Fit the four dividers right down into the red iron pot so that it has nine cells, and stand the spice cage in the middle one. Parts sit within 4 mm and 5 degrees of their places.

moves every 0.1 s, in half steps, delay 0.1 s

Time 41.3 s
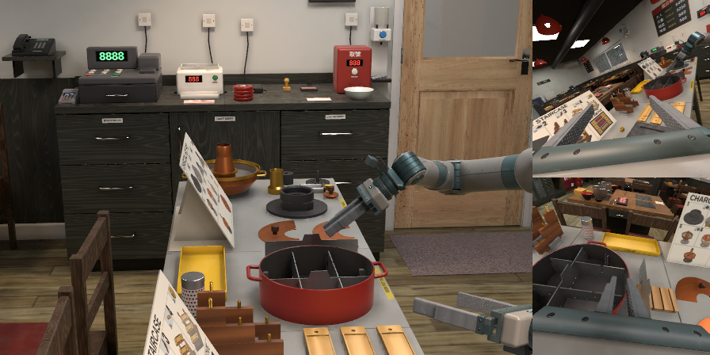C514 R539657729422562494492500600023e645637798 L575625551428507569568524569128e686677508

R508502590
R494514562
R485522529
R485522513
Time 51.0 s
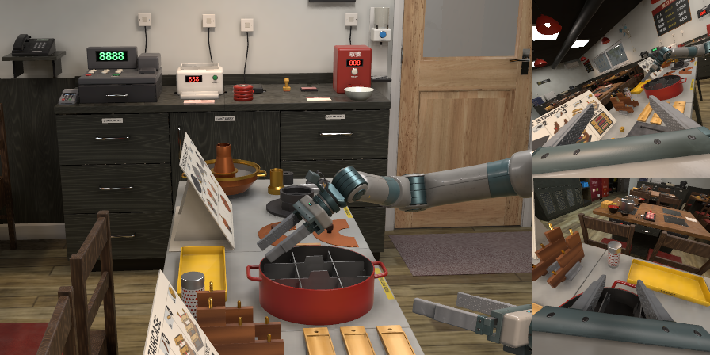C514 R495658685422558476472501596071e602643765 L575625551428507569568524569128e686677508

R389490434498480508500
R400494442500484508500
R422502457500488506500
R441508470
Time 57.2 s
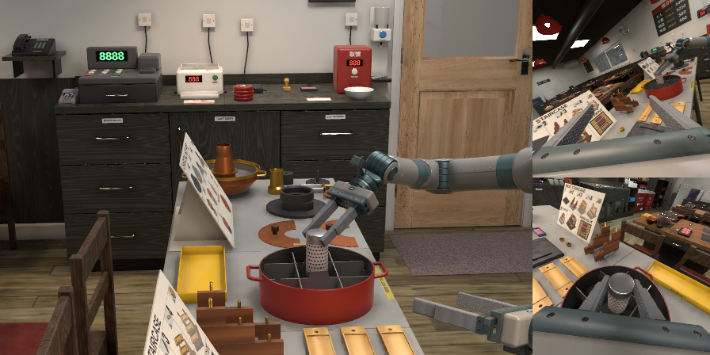C514 R528655692434554447438500578055e627640789 L575625551428507569568524569128e686677507

R502566500
R502548500
R502532500
R504524500
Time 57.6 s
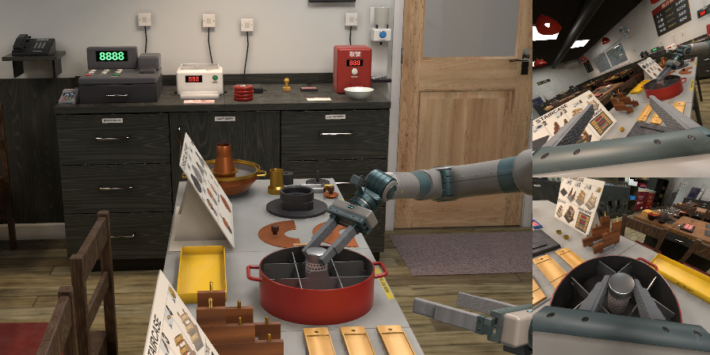C514 R528665692434554447438500578055e630644788 L575625551428507569568524569128e686677507

R504514500
R502506500
hold
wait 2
R502500500500500500514
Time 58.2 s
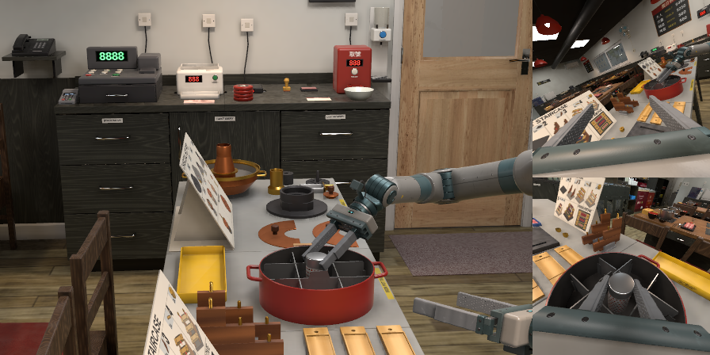C514 R529667692434554447438500578055e630646788 L575625551428507569568524569128e686677507

R502500500500500500510
hold
hold
R502494502
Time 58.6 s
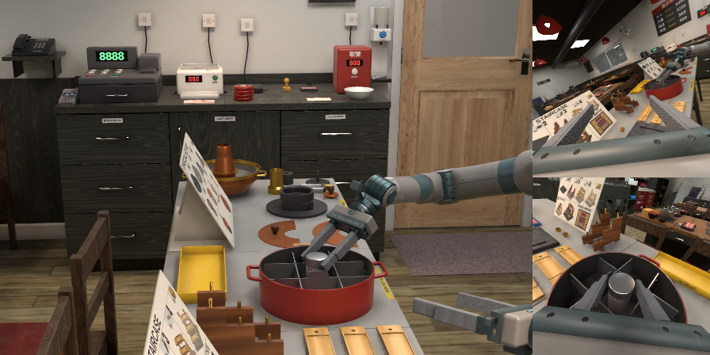C514 R529667692434554447438500578065e630646788 L575625551428507569568524569128e686677507

R504478504
R508456506500500502508
R516430513
R525412517500500500512
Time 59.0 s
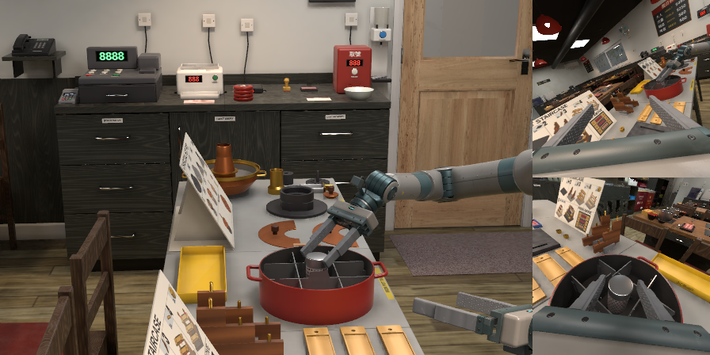C514 R529661693434553447438500578073e630643789 L575625551428507569568524569128e686677507

R533408523e513442529
R537412525498500500505
R531432523
R525450517
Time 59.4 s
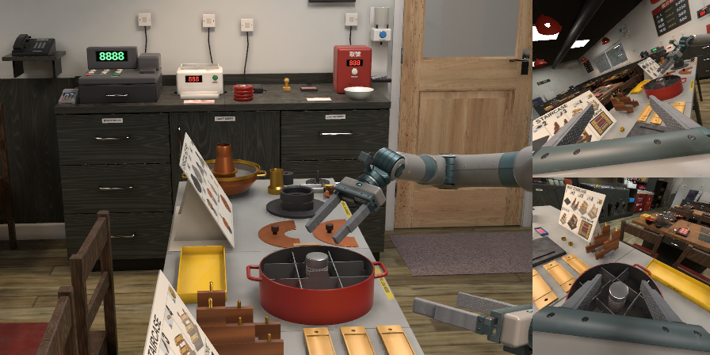C514 R534648696434553448438500579090e632636793 L575625551428507569568524569128e686677507

R514470511
hold
hold
hold
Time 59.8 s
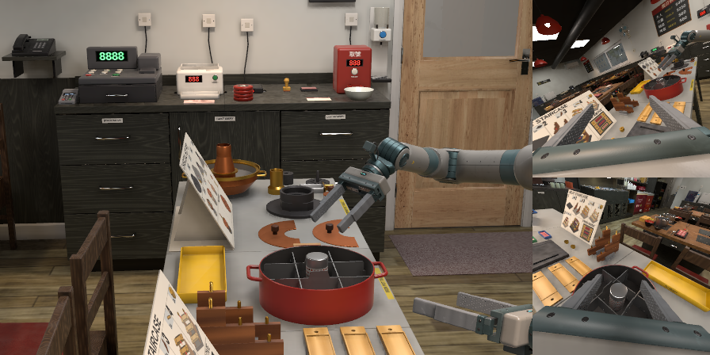C514 R536643698434553447438501578090e634632795 L575625551428507569568524569128e686677507

hold
hold
hold
hold
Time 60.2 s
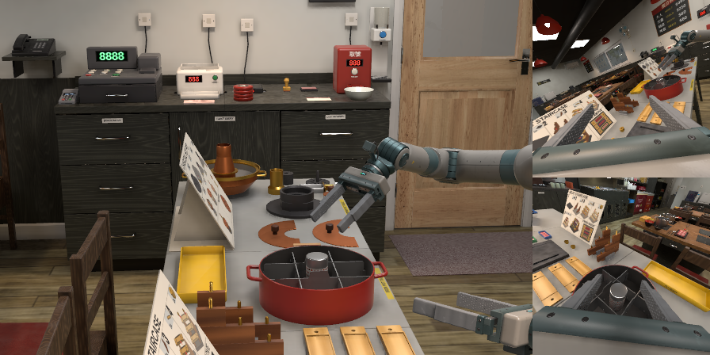C514 R536643698434553447438500578090e634632795 L575625551428507569568524569128e686677507

hold
hold
hold
hold
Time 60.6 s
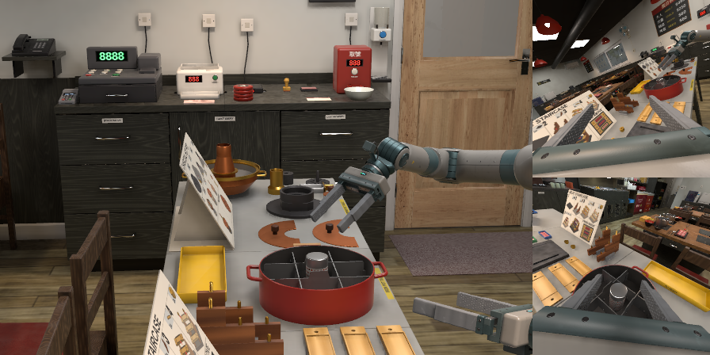C514 R536643698434553447438500578090e634632795 L575625551428507569568524569128e686677507

done
